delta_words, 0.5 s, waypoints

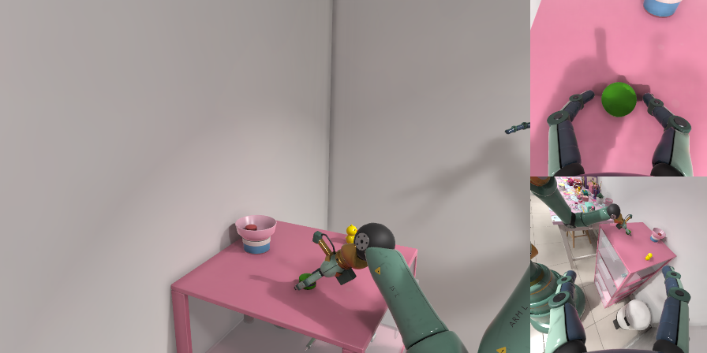R 542 187 860, -83 42 -37, -51 -31 80, 83, tips 0 -50 96, 0 49 97. L 73 422 728, -59 66 46, 62 0 79, 49, tips 0 30 97, 0 -29 97. Camera 436, -1 28 96, 100 2 0

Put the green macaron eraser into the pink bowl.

R right 0 L right 0 close 14t500492500i500508500
